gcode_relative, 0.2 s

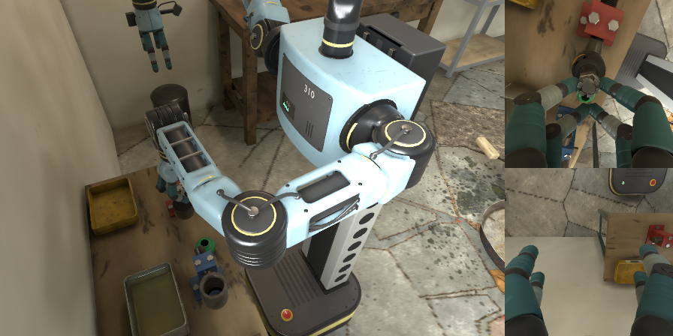R 352 -408 334, 0 0 -100, 0 100 0, 112, tips 19 -66 131, 19 66 131, -19 66 131, -19 -66 131. L 405 -40 154, 0 1 -100, -96 -28 0, 19, tips 19 17 130, 19 -18 130, -19 -5 131, -19 6 131. Base. Camera 457 494 778, -28 -63 -72, -91 41 0

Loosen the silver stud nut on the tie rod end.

T2 G91 G1 X-2.8 Y-1.3 Z0.2 A-0.2 B-0.4 C11.1 S4.1
T2 M100 (thumb) -0.1 -0.4 -1.0
T2 M100 (index) 0.0 2.0 -1.0
T2 M100 (middle) 0.0 2.0 -2.0
T2 M100 (ring) 0.0 -1.2 -2.0
